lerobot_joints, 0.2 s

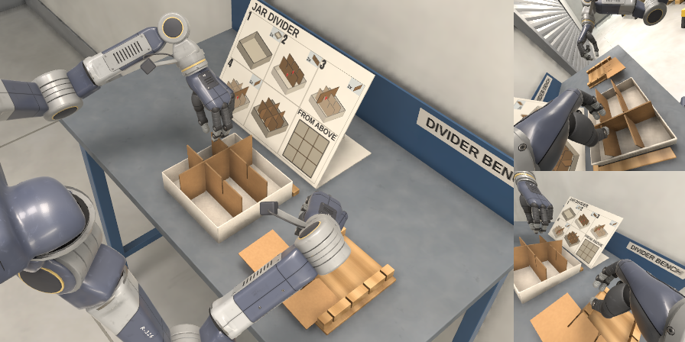R joints 54 38 -28 90 65 -89 -21, 518 -291 148, 6 42 -91, 91 34 22, 18, tips 15 30 124, 24 63 125, 6 64 125, -10 40 66, -21 39 60. L joints 15 62 -42 62 77 -91 -53, 555 32 152, -5 -9 -99, -7 99 -9, 21, tips 15 -29 125, 24 -65 126, 7 -65 125, -10 -41 66, -21 -39 60. Torso joints 607. Base. Camera -67 -786 1074, 47 51 -72, 74 -68 0
{"right_j1.pos": 53.8, "right_j2.pos": 37.8, "right_j3.pos": -28.3, "right_j4.pos": 90.0, "right_j5.pos": 65.3, "right_j6.pos": -89.5, "right_j7.pos": -21.1, "right_grip.pos": 19, "right_thumb_x.pos": 14.9, "right_thumb_y.pos": 30.1, "right_thumb_z.pos": 124.1, "right_index_x.pos": 23.6, "right_index_y.pos": 63.3, "right_index_z.pos": 125.1, "right_middle_x.pos": 6.0, "right_middle_y.pos": 63.6, "right_middle_z.pos": 124.8, "right_ring_x.pos": -10.0, "right_ring_y.pos": 40.1, "right_ring_z.pos": 66.2, "right_little_x.pos": -21.2, "right_little_y.pos": 39.0, "right_little_z.pos": 60.0, "left_j1.pos": 15.0, "left_j2.pos": 62.1, "left_j3.pos": -41.5, "left_j4.pos": 62.4, "left_j5.pos": 76.9, "left_j6.pos": -91.0, "left_j7.pos": -53.1, "left_grip.pos": 22, "left_thumb_x.pos": 15.1, "left_thumb_y.pos": -28.8, "left_thumb_z.pos": 124.8, "left_index_x.pos": 23.7, "left_index_y.pos": -64.9, "left_index_z.pos": 125.8, "left_middle_x.pos": 6.5, "left_middle_y.pos": -64.9, "left_middle_z.pos": 125.2, "left_ring_x.pos": -9.7, "left_ring_y.pos": -40.6, "left_ring_z.pos": 65.6, "left_little_x.pos": -21.3, "left_little_y.pos": -39.5, "left_little_z.pos": 59.6, "t1.pos": 606.6, "forward.pos": 0.0, "left.pos": 0.0, "turn_left.pos": 0.0}

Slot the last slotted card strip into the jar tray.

{"right_j1.pos": 57.8, "right_j2.pos": 29.1, "right_j3.pos": -27.5, "right_j4.pos": 100.0, "right_j5.pos": 61.6, "right_j6.pos": -86.5, "right_j7.pos": -21.9, "right_grip.pos": 20, "right_thumb_x.pos": 15.1, "right_thumb_y.pos": 29.8, "right_thumb_z.pos": 124.2, "right_index_x.pos": 23.5, "right_index_y.pos": 63.4, "right_index_z.pos": 125.1, "right_middle_x.pos": 6.0, "right_middle_y.pos": 63.8, "right_middle_z.pos": 124.9, "right_ring_x.pos": -9.4, "right_ring_y.pos": 40.1, "right_ring_z.pos": 65.8, "right_little_x.pos": -21.0, "right_little_y.pos": 39.7, "right_little_z.pos": 59.5, "left_j1.pos": 17.1, "left_j2.pos": 62.2, "left_j3.pos": -40.1, "left_j4.pos": 60.5, "left_j5.pos": 77.4, "left_j6.pos": -92.4, "left_j7.pos": -51.0, "left_grip.pos": 22, "left_thumb_x.pos": 15.2, "left_thumb_y.pos": -28.7, "left_thumb_z.pos": 124.8, "left_index_x.pos": 23.7, "left_index_y.pos": -65.0, "left_index_z.pos": 125.8, "left_middle_x.pos": 6.5, "left_middle_y.pos": -65.0, "left_middle_z.pos": 125.2, "left_ring_x.pos": -9.7, "left_ring_y.pos": -40.8, "left_ring_z.pos": 65.2, "left_little_x.pos": -21.3, "left_little_y.pos": -39.5, "left_little_z.pos": 59.0, "t1.pos": 606.6, "forward.pos": 0.1, "left.pos": 0.0, "turn_left.pos": 0.0}
